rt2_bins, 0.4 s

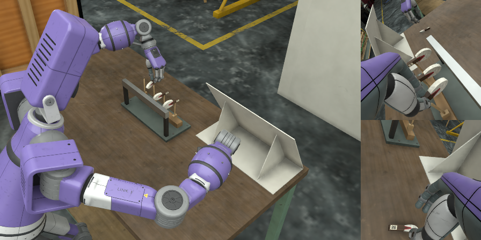R 588 -165 100, -9 -11 -99, 46 88 -14, 37, tips 15 21 124, 24 73 125, 6 73 125, -10 40 66. L 565 335 177, -4 2 -100, -26 97 3, 4, tips 18 -37 124, 17 -57 125, 6 -54 124, -10 -43 56. Base. Camera 51 -948 1173, 33 67 -67, 90 -44 2

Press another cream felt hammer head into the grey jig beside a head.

0 136 126 115 141 120 171 157 128 128 128 128 128 128 128 128 128 128 128 128 128 128 128 128 128 128 255 127 128 128 128 128 128 128 128 128 128 128 128 128 128 128
